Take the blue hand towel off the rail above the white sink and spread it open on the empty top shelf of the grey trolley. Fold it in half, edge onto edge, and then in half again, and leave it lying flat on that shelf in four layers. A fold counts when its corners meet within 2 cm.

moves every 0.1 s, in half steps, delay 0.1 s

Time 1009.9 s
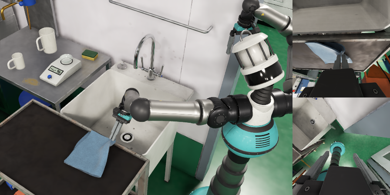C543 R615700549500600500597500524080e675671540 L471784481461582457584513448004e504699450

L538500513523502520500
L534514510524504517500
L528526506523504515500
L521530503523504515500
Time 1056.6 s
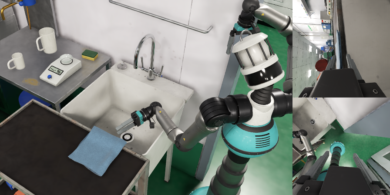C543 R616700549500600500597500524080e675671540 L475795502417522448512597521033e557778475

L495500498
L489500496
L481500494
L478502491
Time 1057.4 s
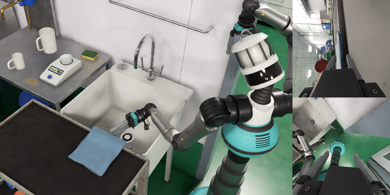C543 R616700549500600500597500524080e675671540 L467795499417522448512597521033e553777474

L477500485
L480500487
L487500491
L493500495
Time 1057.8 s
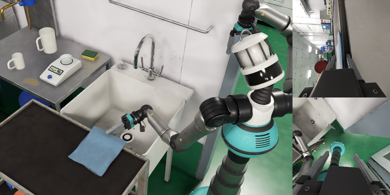C543 R616700549500600500597500524080e675671540 L462795496417522448513597521033e551777472

L496500497
L497498499
hold
L500496500
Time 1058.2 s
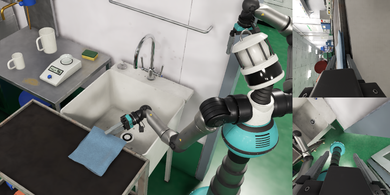C543 R616700549500600500597500524080e675671540 L462795496417522448513597521033e550777472

hold
L500498500
L500498500500500500467
hold
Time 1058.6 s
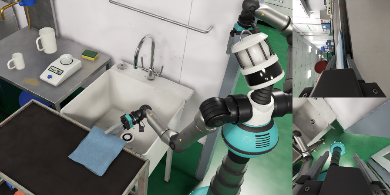C543 R616700549500600500597500524080e675671540 L462794496417522448513597521033e550777472

hold
hold
hold
hold
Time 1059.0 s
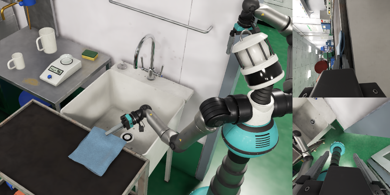C543 R616700549500600500597500524080e675671540 L462794496417522448513597521005e550777472

hold
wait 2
L500498500504500498500
L499494498508500494500
L497490495513500491500
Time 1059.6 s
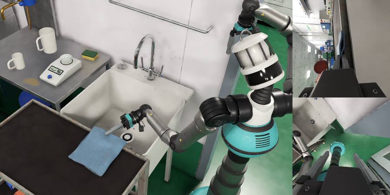C543 R616700549500600500597500524080e675671540 L462794496418524449514596523005e550777472

L496486491521500487500
L496482491528500484500
L496478491531500482500
L495478489531500482500
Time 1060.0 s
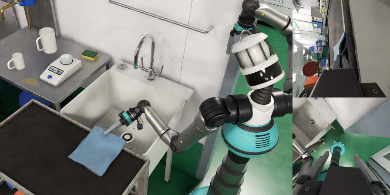C543 R616700549500600500597500524080e675671540 L461790494421541454524589539005e551777470

L494478487531500482500
L492482484532500479500
L488484481532500479500
L487486479531500482500
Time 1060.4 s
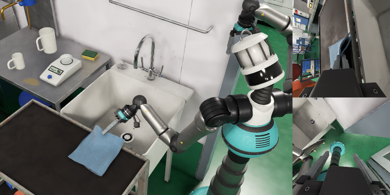C543 R616700549500600500597500524080e675671540 L459786490429562467536573559005e549777470

L488488477531500482500
L488488477532500479500
L488488477532500479500
L488488477533500481500
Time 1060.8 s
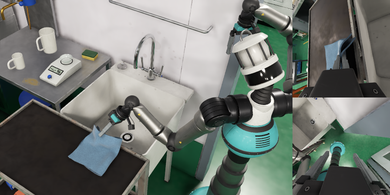C543 R616700549500600500597500524080e675671540 L456783485439578484545550574005e545774471

L488488477533500481500
L487492473532500479500
L485496470530500480500
L481500467531500482500
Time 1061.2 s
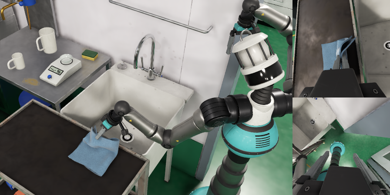C543 R616700549500600500597500524080e675671540 L453781479451587505551524583005e537770472

L479506463533500481500
L480510461532500479500
L479510459530500480500
L479512459530500483500
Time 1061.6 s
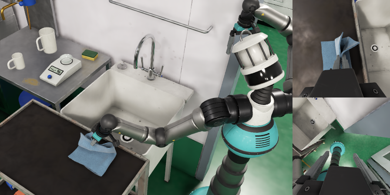C543 R616700549500600500597500524080e675671540 L449783471465590526552495585005e528764469

L479514462528500484500
L480518465526498485500
L482520469522498487500
L486526471517500489500
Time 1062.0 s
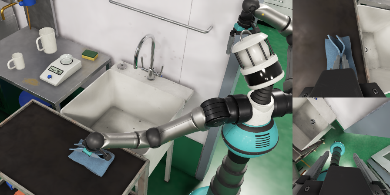C543 R615700549500600500597500524080e675671540 L444787463476586545550471582005e519756462

L487528473513500491500
L487526479512500492500
L489522483511500495500
L494516487507498496500
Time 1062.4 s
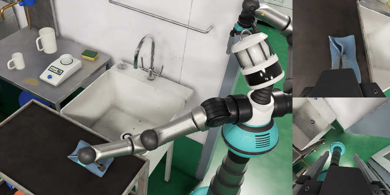C543 R616700549500600500597500524080e675671540 L441792458482582554548459578005e515749453

L496512491504498498500
hold
hold
hold
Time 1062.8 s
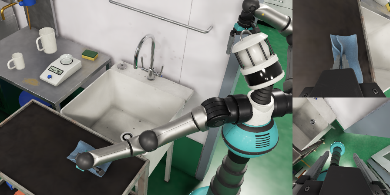C543 R616700549500600500597500524080e675671540 L441794456482581557547456577005e513746449

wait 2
L501502502
L502502504
L504502503
L504504503
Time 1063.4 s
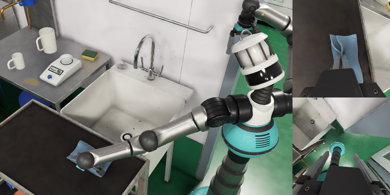C543 R616700549500600500597500524080e675671540 L441794457482581556547457577005e513747450

L502502504502500499507
hold
L500500500500502500514
L500498500498502501504
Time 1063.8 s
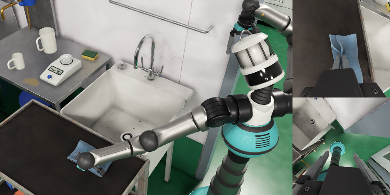C543 R616700549500600500597500524080e675671540 L441795457483580557547456577011e514747450

L499494498498500501500
L501488493498498501505
L503482487497498504509
L505474484496500506500
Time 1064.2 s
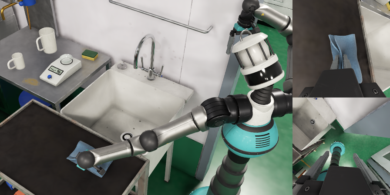C543 R615700549500600500597500524080e675671540 L441793456482581555547458577018e514747450

L508468480495500507500
L511464481492498511503
L513458489487498515507
L518454500482498518500
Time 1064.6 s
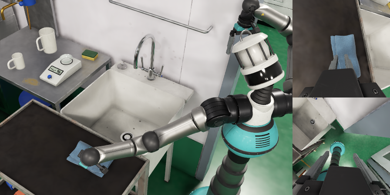C543 R615700548500600500597500524080e675671540 L443785452475582551549465580025e516751452

L521450505479498521504
L524452508479498524500
L529454508479500524503
L535462507477500525500
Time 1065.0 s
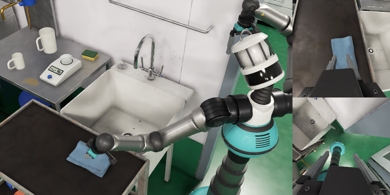C543 R616700549500600500597500524080e675671540 L448775453460584537552488585034e522759459

L541472502477500525503
L549484500477502525500
L554492496477502525500
L550496493480502523500
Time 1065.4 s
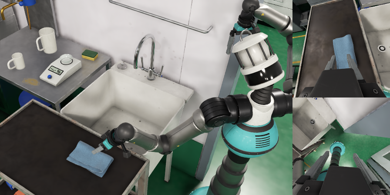C543 R616700549500600500597500524080e675671540 L458769454444580522552513584037e532768462

L542496495485502519503e555532511
L530498496488500513500
L520498499491500509500
L511498499
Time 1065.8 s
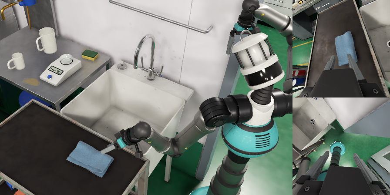C543 R616700549500600500597500524080e675671540 L467768453434573514550530582040e544775464

hold
hold
hold
L489506501502500499503
L476510501503500496491
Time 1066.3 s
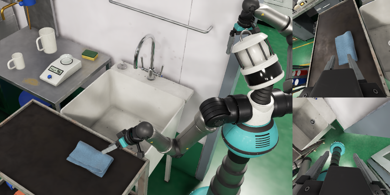C543 R616700549500600500597500524080e675671540 L467768453433573513549531581040e546776464

L457516499505500493500
L444522499509500491480
L430528499511498490500
L418532501512498487489
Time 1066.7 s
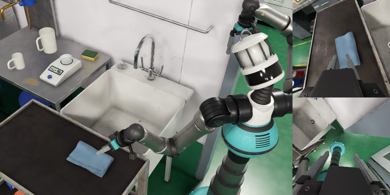C543 R616700549500600500597500524080e675671540 L459772453437576516551525582023e541774463

L413532501512498487500
L414532498512498487494
L420534500511500490500
L424534500511500490495
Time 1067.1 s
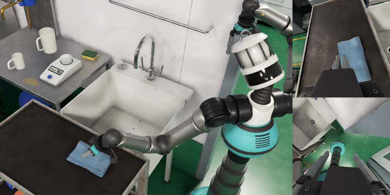C543 R616700549500600500597500524080e675671540 L440779453444580522552512585004e528765460

L434536502509498491500
L445538503506498495500
L460540504505498497500
L469540504
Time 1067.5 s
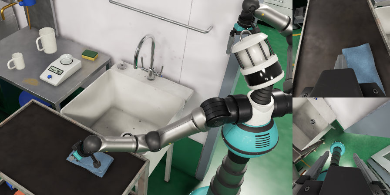C543 R615700549500600500597500524080e675671540 L426787453450582528552503585000e518755456

L475538504502500499500
L481532503
L487522502
L492514502
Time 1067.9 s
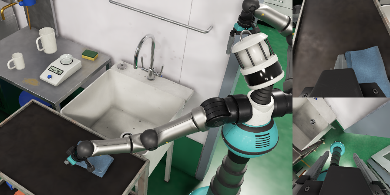C543 R615700549500600500597500524080e675671540 L420796454451582530552500585000e515749453

L496508502
L499502503502500499500
L503500505
L504498509
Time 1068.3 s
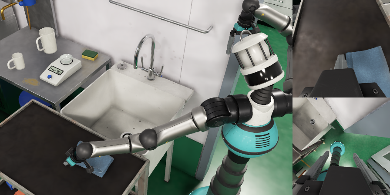C543 R616700549500600500597500524080e675671540 L419798455451582530552500585000e514748453

L508500512
L509500513
L508502512
L505500511
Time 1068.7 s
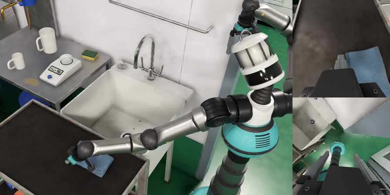C543 R616700549500600500597500524080e675671540 L421798457451582530552500585000e515751455

L504500507
L504500503
L501498497
L499496494
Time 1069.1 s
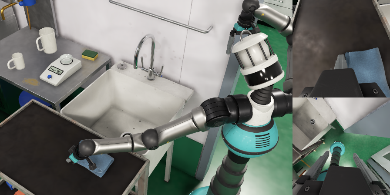C543 R616700549500600500597500524080e675671540 L421798458451582530552500585000e516752456

L499488489
L504478487
L512466483
L521460483e508510507
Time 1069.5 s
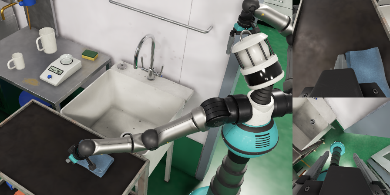C543 R615700549500600500597500524080e675671540 L422795456451582530552500585000e516752455

L537458484498500501500
L555464484496500500500
L572476482495500498500
L585488482495500498500
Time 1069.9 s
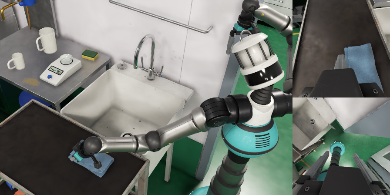C543 R615700549500600500597500524080e675671540 L430786452451582529552501586000e520757457

L595498484495500498500
L595506484493502499500
L586512484493502499500
L572518484495500498500
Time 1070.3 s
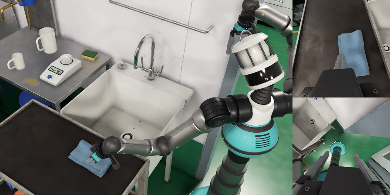C543 R616700549500600500597500524080e675671540 L449785449451583525552505585000e532768459

L551524486e537522506
L532530488e526516507
L515530490
L507528492499500498500
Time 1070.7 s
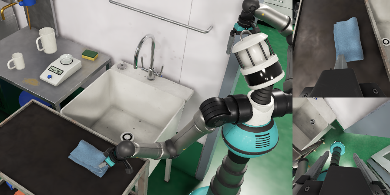C543 R616700549500600500597500524080e675671540 L461789445451584523552507585000e541774461

L502524495
L498520496
L498514496
L498508496
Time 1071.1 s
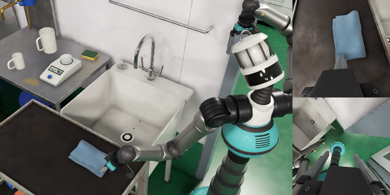C543 R616700549500600500597500524080e675671540 L462795444452585523552507585000e543775460

L499498498
L500488500499500503500
L500476500
L501466502499500503514
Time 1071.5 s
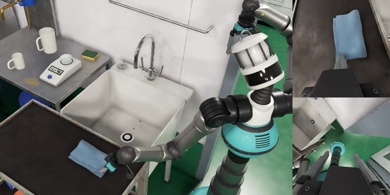C543 R615700549500600500597500524080e675671540 L462794444451584522552508585000e543775460

L502454504496500506508
L504446509494502510520
L511440517491502513500
L513436522489502519523
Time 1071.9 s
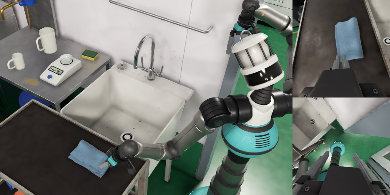C543 R616700549500600500597500524080e675671540 L463785445447582520552512585011e542775460

L515440526490502521500
L515448526489504519511e513504518
L510462520491502513500
L506476513496502509500
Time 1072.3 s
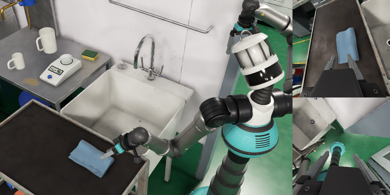C543 R616700549500600500597500524080e675671540 L466771450436575515550527582040e545776463

L503488505498502505500
L501496502
hold
hold
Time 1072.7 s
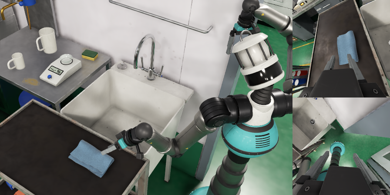C543 R616700549500600500597500524080e675671540 L467768452433573513550531581040e546776464

L493506508503500496497
L482512518506500495489
L468520534511498490500
L456526546514498484488
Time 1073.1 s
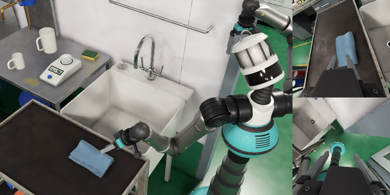C543 R616700549500600500597500524080e675671540 L464770455435574516551527582029e544775465

L446534558517500480500
L439538566521500479488
L437540567521498480500
L440540563520498481492
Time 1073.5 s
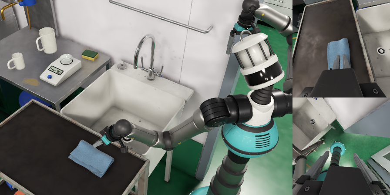C543 R616700549500600500597500524080e675671540 L452778468447581526553507585006e536770470

L449538555517500485500
L456538542514500488500
L464538531512500492500
L472538521507498496500
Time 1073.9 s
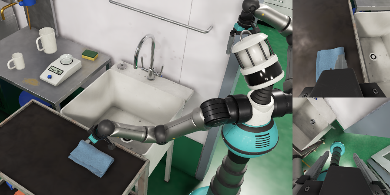C543 R616700549500600500597500524080e675671540 L441787479456583536552491585000e528763472

L478534513505498497500
L482528509504500498500
L487520504
L492514502
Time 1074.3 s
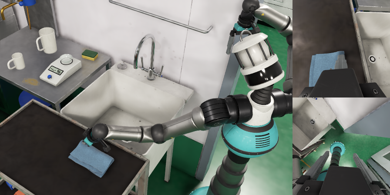C543 R615700549500600500597500524080e675671540 L436794482458582539552486584000e526761472

L495506498502500499500
L495502494
L491500487
L488500481
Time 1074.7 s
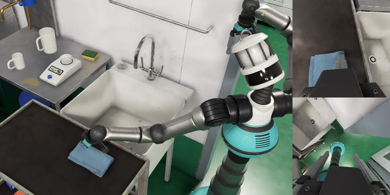C543 R616700549500600500597500524080e675671540 L435795481459582539552486584000e524760471

L487502478
L485502474
L485500474
L484500472
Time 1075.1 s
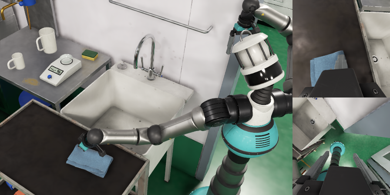C543 R616700549500600500597500524080e675671540 L432795476459582539552486584000e522758468

L484502472
L485502474
L486500476
L487500479
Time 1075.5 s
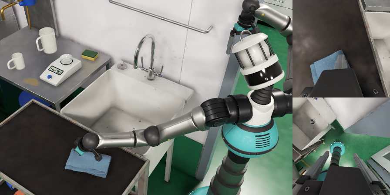C543 R616700549500600500597500524080e675671540 L428795470459582539552485584000e518755463

L491502487
L493500490
L497502495
hold
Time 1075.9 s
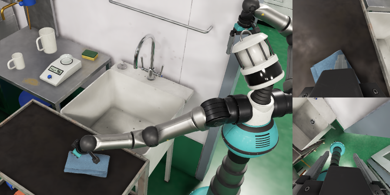C543 R616700549500600500597500524080e675671540 L427795467459582539552486584000e516752460

L499504498
hold
hold
L499502498
L499496498498500501500
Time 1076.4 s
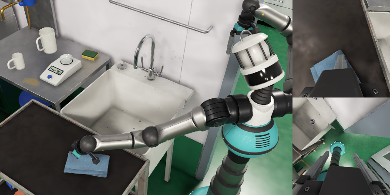C543 R616700549500600500597500524080e675671540 L426795467459582539552486584000e516752460

L500488500
L502476499498500501500
L505464497497500504514e502502513
L515458495494500505507e510512520
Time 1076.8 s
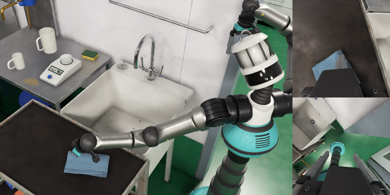C543 R615700549500600500597500524080e675671540 L427791466458582538552488585000e516752460

L529456490492500506509
L545456482489500510500
L562460476487500513515
L576464473484502517500
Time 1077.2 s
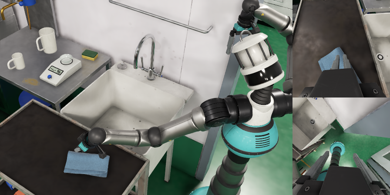C543 R615700549500600500597500524080e675671540 L435782463452582532552497585015e521757464

L584466471480502519511
L588468470480500519500
L587468468482500518508
L577470471483502515500
